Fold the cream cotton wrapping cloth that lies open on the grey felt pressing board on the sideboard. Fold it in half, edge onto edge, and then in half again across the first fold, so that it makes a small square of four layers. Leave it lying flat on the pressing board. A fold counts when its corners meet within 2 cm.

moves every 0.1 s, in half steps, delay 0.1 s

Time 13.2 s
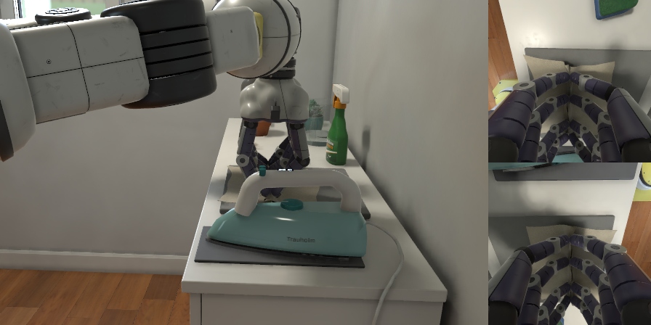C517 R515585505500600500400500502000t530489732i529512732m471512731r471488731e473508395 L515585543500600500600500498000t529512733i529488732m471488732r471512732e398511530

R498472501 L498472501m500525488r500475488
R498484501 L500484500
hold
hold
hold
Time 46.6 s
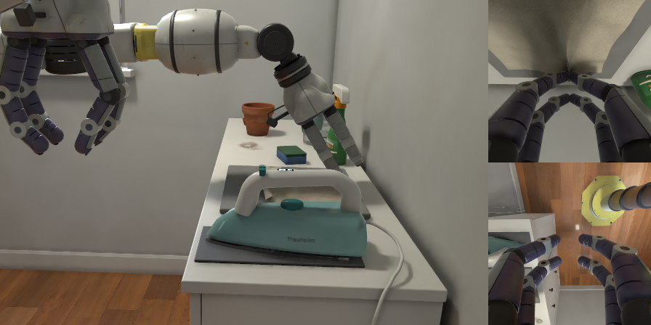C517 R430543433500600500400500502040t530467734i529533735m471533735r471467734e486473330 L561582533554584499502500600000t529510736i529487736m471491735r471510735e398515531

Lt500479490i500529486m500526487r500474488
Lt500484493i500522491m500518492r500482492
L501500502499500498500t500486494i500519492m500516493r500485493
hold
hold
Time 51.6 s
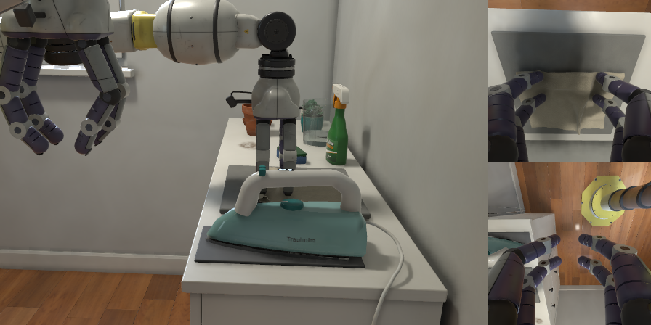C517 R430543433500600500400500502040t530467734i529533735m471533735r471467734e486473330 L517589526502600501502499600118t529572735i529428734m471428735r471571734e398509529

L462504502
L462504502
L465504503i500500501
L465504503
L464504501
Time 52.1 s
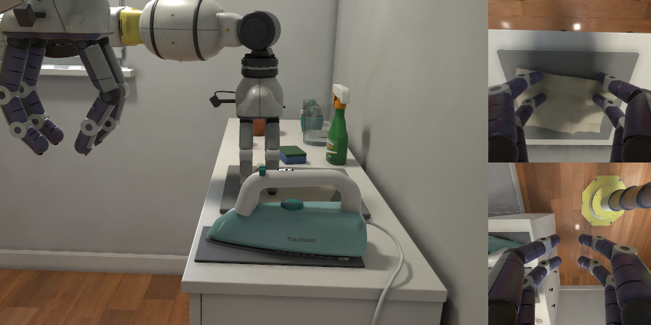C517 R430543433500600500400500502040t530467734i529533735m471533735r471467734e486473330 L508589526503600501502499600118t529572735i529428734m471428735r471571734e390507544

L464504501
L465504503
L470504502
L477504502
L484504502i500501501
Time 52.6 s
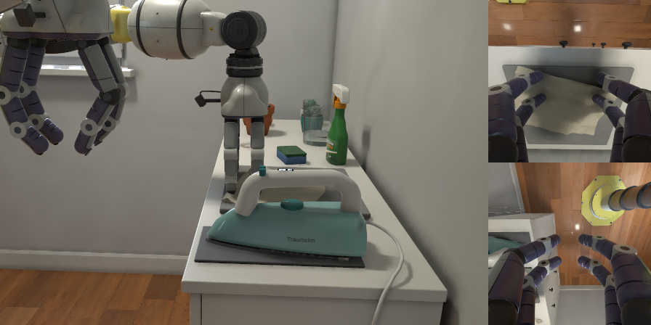C517 R430543433500600500400500502040t530467734i529533735m471533735r471467734e486473330 L499589526503600500502500600119t529572735i529427735m471428735r471571734e383505553

L491504501
L496504501i500501500
Li500502500
hold
hold
hold
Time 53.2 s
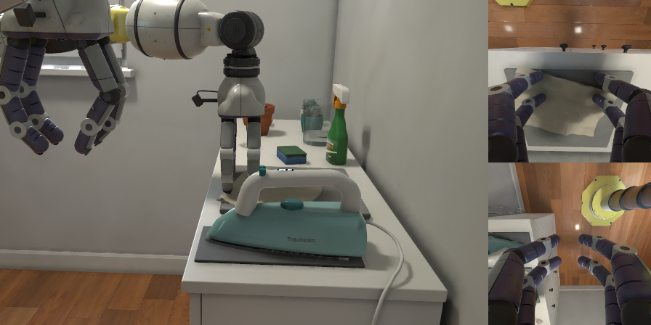C517 R430543433500600500400500502040t530467734i529533735m471533735r471467734e486473330 L498589526502600499502501600118t529572735i529428735m471428735r471571734e382505555

L498496501
L498490501t500494500i500506500m500506500r500494500
L500488500502506499500t500488500i500512500m500512500r500488500
L502488499500514500500r500488500
L500486500500522500500t500488500i500512500m500512500r500488500
L500482500500530500500t500488500i500512500m500512500r500488500
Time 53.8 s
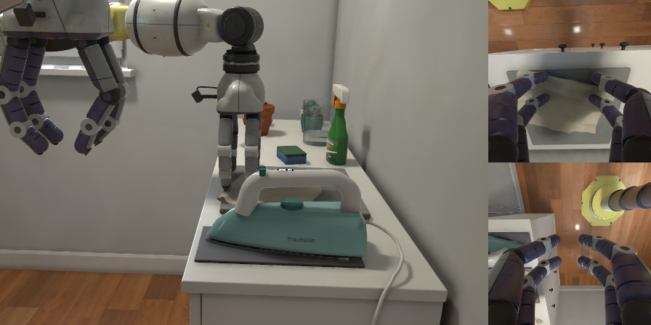C517 R430543433500600500400500502040t530467734i529533735m471533735r471467734e486473330 L498586526502600500509500600096t529561735i529439735m471439735r471561734e381504555

L500478500500534500500t500488500i500512500m500512500r500488500
L501478502501536502500t500499500i500502500m500502500r500498500
L502480503501538502500t500493498i500510498m500510498r500490498
L502480506500538500500t500496500i500505500m500505500r500496500
L503482510500536500500t500491498i500511498m500511498r500489498
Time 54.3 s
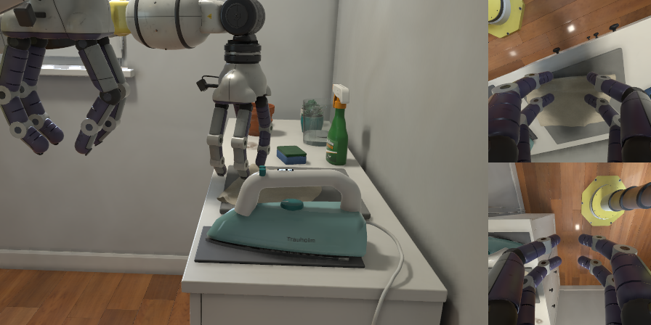C517 R430543433500600500400500502040t530467734i529533735m471533735r471467734e486473330 L498581527501600499542500591070t529548734i529452734m471452734r471548734e382503554

L503486515502536499500t500499501i500500501m500501501r500500501
L504490516500538500500
L504492519500538500500i500497501m500497501
L505494521500536500500t500501500
L505496521502536499500
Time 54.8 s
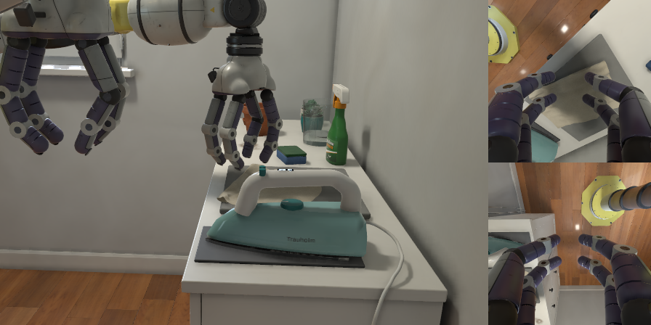C517 R430543433500600500400500502040t530467734i529533735m471533735r471467734e486473330 L499577531501600498570501571065t529545735i529455735m471455735r471545734e382503554

L505498521502538499500
L505498521502536499500
L507500520502536499500
L507500520502536499500
L505500521502536499500
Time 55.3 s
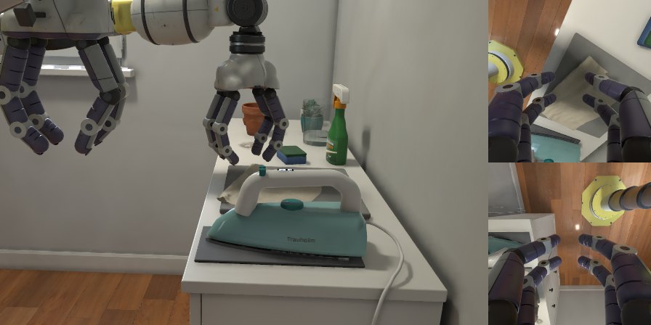C517 R430543433500600500400500502040t530467734i529533735m471533735r471467734e486473330 L500577536501600498591500542065t529546735i529455735m471454735r471545734e383504553

L505500521502536499500
L505502521503536500500
L507504520503538500500
L507506520502536499500
L504508519502536499500
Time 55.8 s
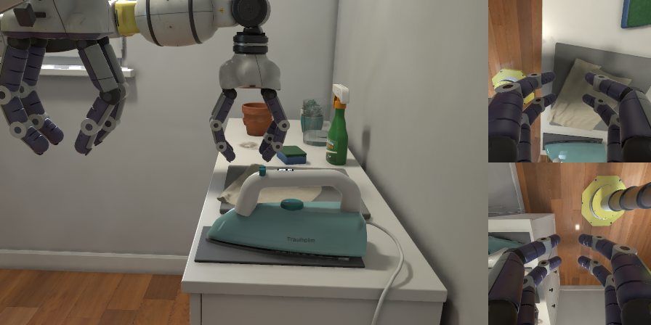C517 R430543433500600500400500502040t530467734i529533735m471533735r471467734e486473330 L502577542500600498600500508066t529546735i529455735m471454735r471545734e384505551

L502512513502536499500
L502514506500534500500
L502516503500528500500
L501512502502522499500
L500508500502514499500
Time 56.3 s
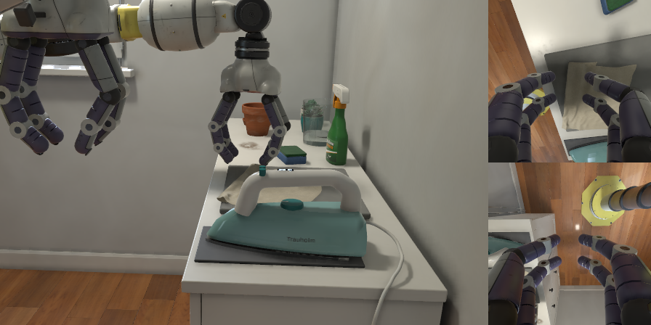C517 R430543433500600500400500502040t530467734i529533735m471533735r471467734e486473330 L502581544499600498597500477066t529546735i529455735m471454735r471545734e385507551

L500506500502510499500
L500516500
L500526500
L500528500
L500524500
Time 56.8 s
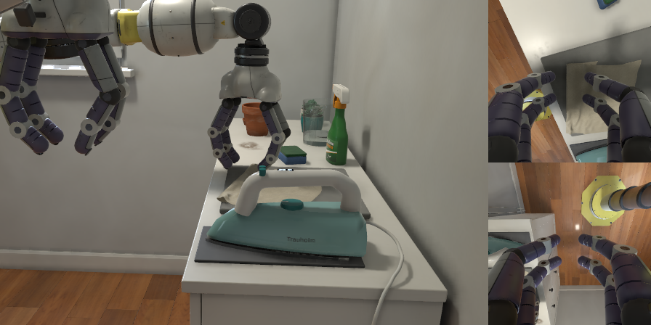C517 R430543433500600500400500502040t530467734i529533735m471533735r471467734e486473330 L502585545500600499596500471066t529546735i529455735m471454735r471545734e385509552

L500518500
L500514500
L500510500
L500506500
hold
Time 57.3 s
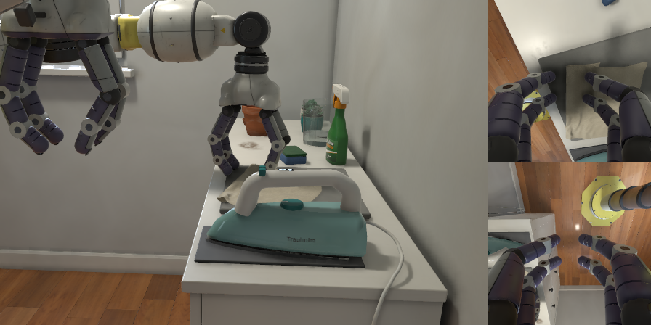C517 R430543433500600500400500502040t530467734i529533735m471533735r471467734e486473330 L502589545500600499596500471065t529546735i529455735m471454735r471545734e385511552

hold
Lt500497499i500504499m500504499r500496499
Lt500493499i500510498m500510498r500490498
Lt500489497i500516496m500516496r500484496
L500502500t500490498i500514497m500514497r500486497
Lt500492498i500511498m500511498r500489498
Lt500497501i500503501m500503501r500497501
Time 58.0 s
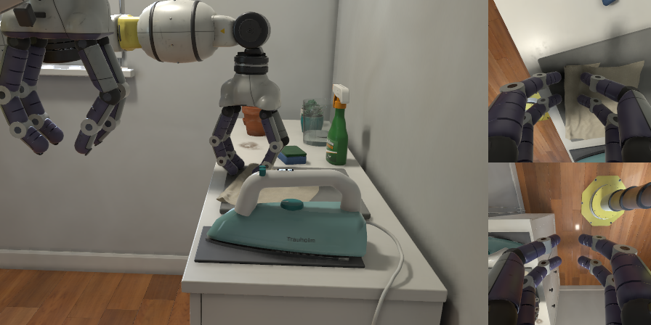C517 R430543433500600500400500502040t530467734i529533735m471533735r471467734e486473330 L502589545500600499596500471039t529535732i529470731m471470731r471530731e385511552

Li500500501m500500501r500501501
Lt500503502i500494502m500494502r500506502
Lt500506502i500490503m500490503r500510503
Lt500507502i500489503m500489503r500510503
Lt500507502
Lt500506501m500497500
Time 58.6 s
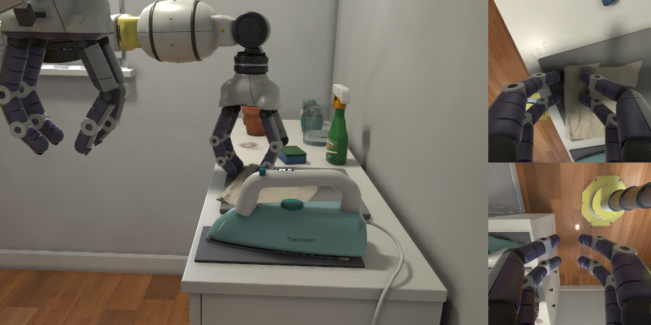C517 R430543433500600500400500502040t530467734i529533735m471533735r471467734e486473330 L502589545500600499596500471047t529536734i529464734m471463734r471537734e385511552

Li500497500r500502500
Li500497500r500502500
Lt500497499i500503499m500504499r500496499
Lt500492498i500511498m500510498r500490498
Lt500487497i500518496m500517496r500483496
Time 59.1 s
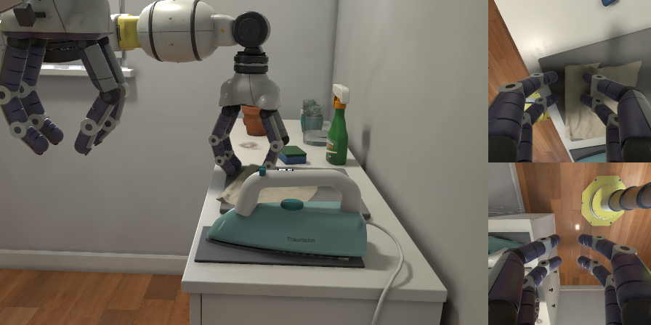C517 R430543433500600500400500502040t530467734i529533735m471533735r471467734e486473330 L502589545500600499596500471053t529540734i529461734m471462734r471538734e385511553

Lt500487497i500519495m500518495r500482495
Lt500489498i500515496m500515496r500485496
Lt500495499i500506499m500505499r500494499
Lt500499500i500500501m500500501r500500501
Lt500505502i500492503m500492503r500508503
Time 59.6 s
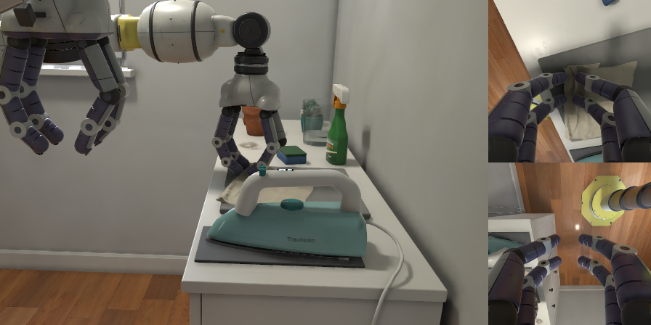C517 R430543433500600500400500502040t530467734i529533735m471533735r471467734e486473330 L502589545500600499596500471015t529524731i529482729m471482729r471518730e385512552

Lt500509503i500486504m500487504r500513504
Lt500509503i500486504m500486504r500514504
Lm500491503
Lt500505502
Lt500500501i500502500m500503500r500497500
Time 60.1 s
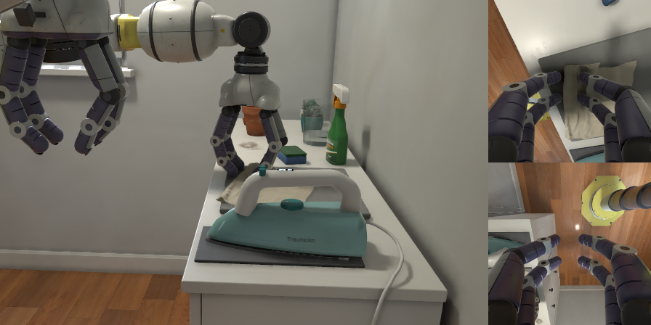C517 R430543433500600500400500502040t530467734i529533735m471533735r471467734e486473330 L502589545500600499596500471039t529533734i529468734m471467735r471533734e385511552

Lt500495499i500508498m500509498r500491498
Lt500491497i500514496m500515496r500485496
Lt500491497i500513496
Lt500493498i500510497m500510497r500490497
Lt500497500i500503500m500503500r500497500
Lt500497500i500503500m500502500r500497500
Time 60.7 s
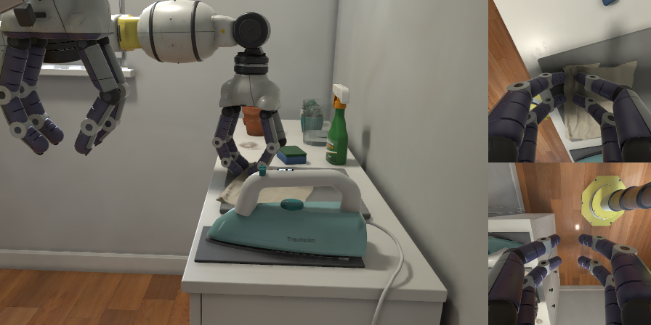C517 R430543433500600500400500502040t530467734i529533735m471533735r471467734e486473330 L502589545500600499596500471016t529523731i529482730m471481731r471518731e385512552

Lt500499501i500500501m500500501r500500501
Lt500500501i500498501m500498501r500502501
Lt500502501i500497502m500497502r500503502
Lt500502501i500496502m500496502r500504502
Lt500502501i500497502m500496502
Li500497501r500503501
Lt500502501i500498501m500498501
Lt500502501i500498501m500498501r500502501
Lr500502501
Lt500502501i500498501m500498500r500502501
Lt500501501i500501500m500502500r500499500
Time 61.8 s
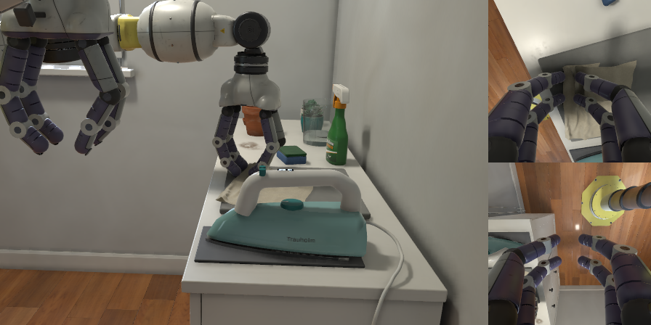C517 R430543433500600500400500502040t530467734i529533735m471533735r471467734e486473330 L502589545500600499596500471020t529523733i529477734m471477734r471523734e385511552

Lt500498499i500506498m500507498r500494498
Lt500495499i500510497m500511497r500490497
Li500508497r500492497
Lt500492498i500510497m500511496r500490497
Lt500493498i500509497m500510497r500491497
Lt500491497i500512496m500512496r500488496
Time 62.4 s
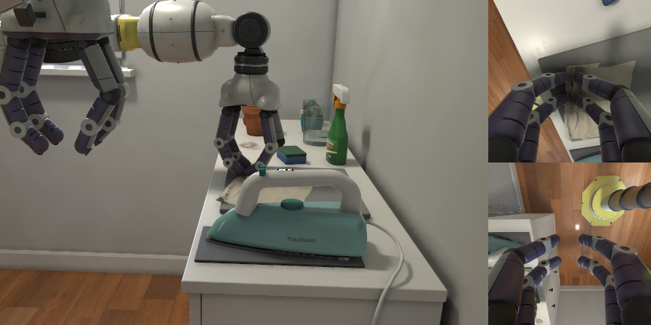C517 R430543433500600500400500502040t530467734i529533735m471533735r471467734e486473330 L502589545500600499596500471006t529518732i529487731m471488731r471513731e385511552

Li500508497m500509497r500491497
Lt500488496i500516494m500517493r500483493
Lt500485494i500520491m500521490r500479490
Lt500485494i500521491r500478490
Lt500484493i500522490m500522490r500477490
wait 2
Lt500483493m500523489r500477489
L500496500
L500488500
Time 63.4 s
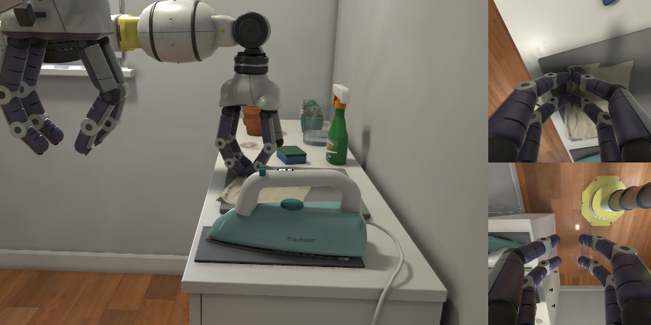C517 R430543433500600500400500502040t530467734i529533735m471533735r471467734e486473330 L502589545500600499596500471000t529514733i529491731m471491731r471510731e385511552

L500478500t500483492i500523489m500524489r500476489
L497468500
L491464501500496500500
L484460502500492500500i500524489m500524488
L475460503498490501500
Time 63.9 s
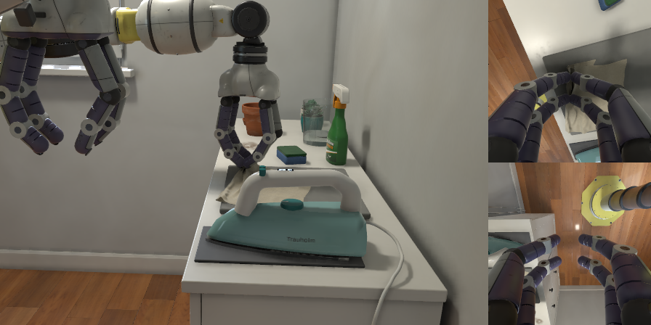C517 R430543433500600500400500502040t530467734i529533735m471533735r471467734e486473330 L501582545500600499596500473000t529514733i529490731m471491732r471510732e384508553

L465466506498486501500
L457482509498482501500t500482492
L453494509498480501500
L453506509498480501500r500475488
L454518508497480502500i500524488
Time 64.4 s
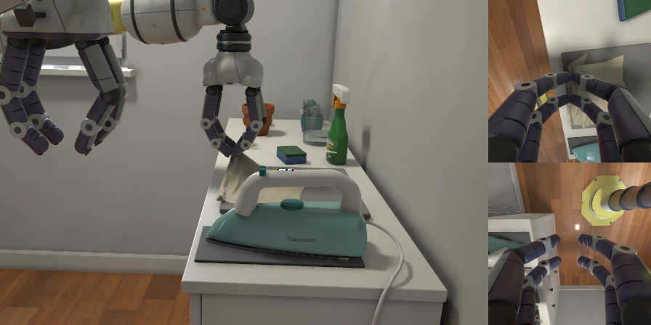C517 R430543433500600500400500502040t530467734i529533735m471533735r471467734e486473330 L491576546501600499599499488000t529514733i529491732m471491732r471510732e375504562

L459528508498482504500m500525488
L464534508498484504500
L472534505497488502500
L478530504497492502500
L485526503497494502500
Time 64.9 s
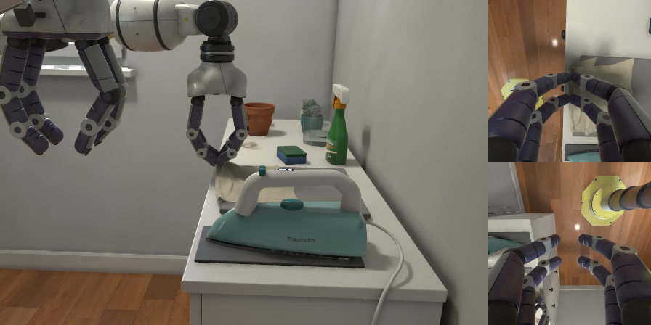C517 R430543433500600500400500502040t530467734i529533735m471533735r471467734e486473330 L482584548501600499600499502000t530514733i529491732m471491732r471510732e366507572

L491518501498496501500
L496510501
L497504500
hold
hold
hold
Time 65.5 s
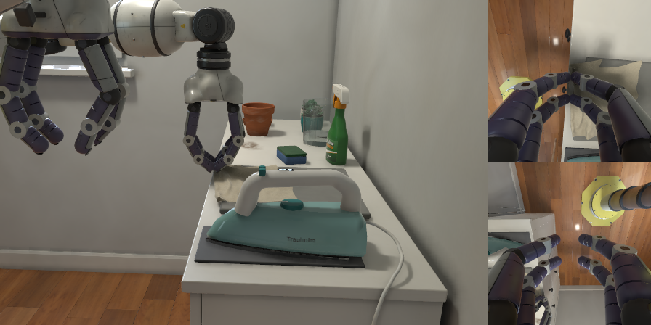C517 R430543433500600500400500502040t530467734i529533735m471533735r471467734e486473330 L480587548500600498600500504000t530514733i529491732m471491732r471510732e364509574

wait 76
Lt500488494i500516492m500517492r500483492
Lt500500499i500500499m500500499r500500499
Lt500509501i500487502m500487502r500513502
Lt500511502i500484503m500485503r500514503
Lt500510502i500485503m500487502r500512502
Lt500504501i500493502
Lm500498500r500502500
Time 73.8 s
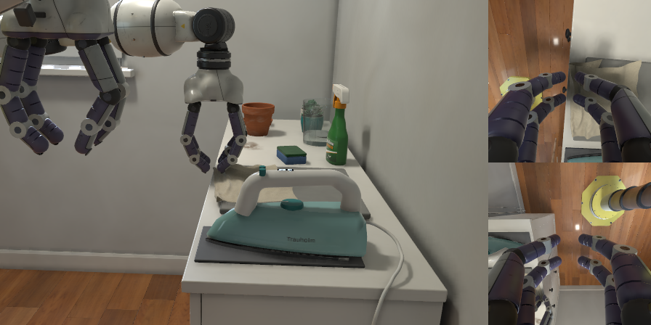C517 R430543433500600500400500502040t530467734i529533735m471533735r471467734e486473330 L480587548500600498600500504022t530524735i529477734m471477734r471523734e364509574

L500498500
L500488500
Rt500504500i500495500m500495500r500504500 L500476500i500501499e502482496
R506502505t500505500r500505500 L500476500e502482496
R514504512500498497500i500494500m500495500 L500484500e499490498
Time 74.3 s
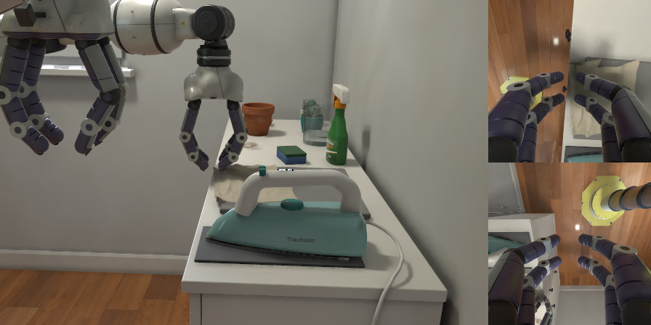C517 R430543433500600500400500502039t530468734i529532735m471532735r471468734e486473330 L480585548500600498600500504025t530525735i529475735m471475734r471524734e364508574

R526506523t500505500i500495500m500495500r500505500 L500488500500498497500e495494503
R535508532499498496500t500502499i500497499m500497499r500503499 L498482501501498494500e487490509
R548510542501498494500t500508497i500488496m500488496r500511496 L500472500501498494500
R556514551501496492500t500502500i500496499m500497499r500503499 L503468500499498496500
R569516561501496492500t500506498i500490497m500490497r500509497 L514472502499498496500
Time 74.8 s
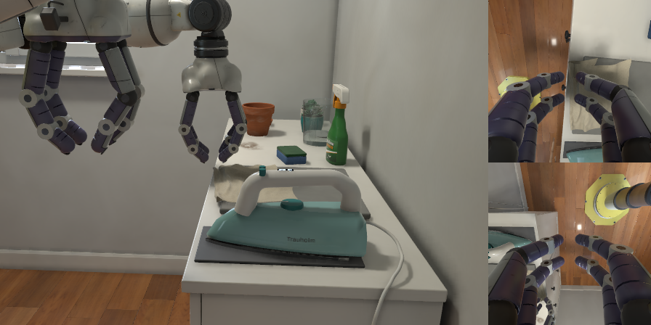C517 R437545440502600500400502500023t530475733i529524734m471524733r471475733e486475335 L480579548503600499600497506024t530525735i529475734m471475734r471524734e362504575

R575518570501498492500t500497502i500505502m500505502r500496502 L524474503500498493500
R578518572501498492500r500496502 L531480502
R582520574503498490500 L538484502501498494500
R584520573505496489500 L542492504503498493500
R582520574505496489500 L542496504501498492500
